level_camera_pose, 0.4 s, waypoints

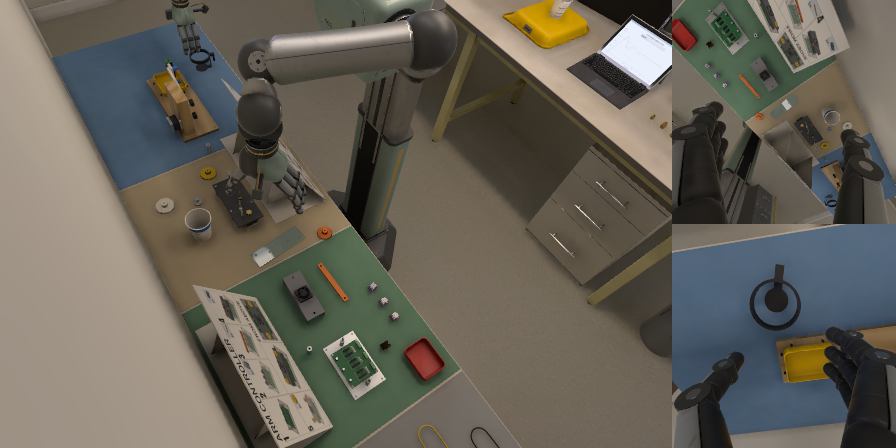R -471 1156 1519, -4 100 -6, 50 -3 -87, 92, tips 0 -56 145, 23 54 147, 0 54 147, -23 54 147. L -82 796 569, 0 100 0, -99 0 11, 126, tips 0 76 145, 23 -74 147, 0 -74 147, -23 -74 147. Base. Camera 2160, 7 84 53, 100 -8 0
R382789630496600494550497413092t500500500i500500500m500500500r500500500 L480699392500600500401500511126t500500500i500500500m500500500r500500500 B500500500

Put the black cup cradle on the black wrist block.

R390797636501600500530500404093
